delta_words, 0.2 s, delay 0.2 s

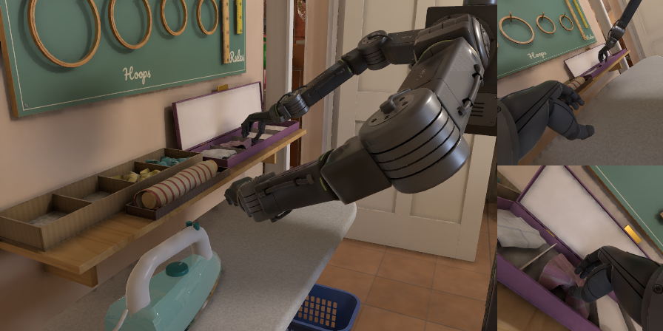R 2 351 1423, -36 91 18, -82 -41 40, 23, tips 12 22 104, 18 57 105, 3 57 105, -11 58 102, -24 59 92. L 4 366 849, 4 84 55, 42 48 -77, 40, tips 12 -13 105, 18 -65 106, 3 -66 106, -11 -66 102, -23 -68 92. Base. Camera 1366, 0 30 95, 100 0 0

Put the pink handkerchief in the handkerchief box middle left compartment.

R right 4 up 26 near 3 open 7t500496500i500504500m500504500r500503500l500504500 L right 0 open 1t500500500i500500500r500500500l500500500 B500500500
